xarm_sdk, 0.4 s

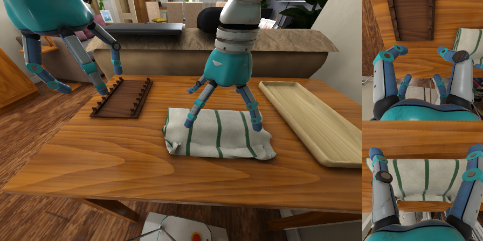R 394 -31 59, 1 0 -100, -63 -78 0, 126, tips 0 -89 115, 94 0 110, 0 93 110, -93 0 110. L 343 215 139, 9 1 -100, 78 -63 6, 79, tips 0 46 123, 46 0 123, 0 -46 123, -46 0 123. Base. Head 10 45. Camera 158 14 241, 70 12 -71, 17 -98 0
right.set_servo_cartesian([394.2, -30.6, 58.5, -179.8, -0.5, -39.0])
right.set_gripper_position(850)
right.move_thumb(0.0, -88.8, 114.7)
right.move_index(93.6, 0.0, 110.1)
right.move_middle(0.0, 92.7, 110.2)
right.move_ring(-93.1, 0.0, 110.0)
left.set_servo_cartesian([343.5, 214.8, 138.8, 176.4, -3.9, 51.2])
left.set_gripper_position(530)
left.move_thumb(0.0, 45.9, 123.2)
left.move_index(46.1, 0.0, 123.0)
left.move_middle(0.0, -46.1, 123.2)
left.move_ring(-45.7, 0.0, 123.2)
base.move(0.0, 0.0, 0.0)
head.move(10.0, 44.9)

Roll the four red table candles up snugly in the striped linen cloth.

right.set_servo_cartesian([392.5, -32.2, 26.6, -180.3, -0.2, -39.5])
right.move_thumb(0.0, -86.3, 114.5)
right.move_index(85.0, 0.0, 115.5)
right.move_middle(0.0, 83.1, 116.8)
right.move_ring(-84.7, 0.0, 115.6)
left.set_servo_cartesian([343.5, 214.7, 138.6, 176.2, -3.9, 51.2])
left.set_gripper_position(534)
left.move_thumb(0.0, 46.5, 123.2)
left.move_index(46.0, 0.0, 123.0)
left.move_middle(0.0, -46.4, 123.2)
left.move_ring(-46.1, 0.0, 123.2)
